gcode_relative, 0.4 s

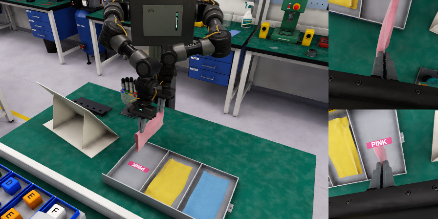R 660 -99 181, 23 -13 -96, -49 -87 0, 2. L 506 -12 181, 24 -13 -96, -49 -87 0, 3. Base. Camera 1521 -16 924, -81 2 -59, 1 100 1

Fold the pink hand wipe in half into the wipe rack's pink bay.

T1 G91 G1 X0.0 Y0.0 Z0.0 A0.0 B0.0 C0.0 S1.7
T2 G91 G1 X0.0 Y0.0 Z0.0 A0.0 B0.0 C0.0 S5.0
M100 (base) 97.7 0.2 0.2
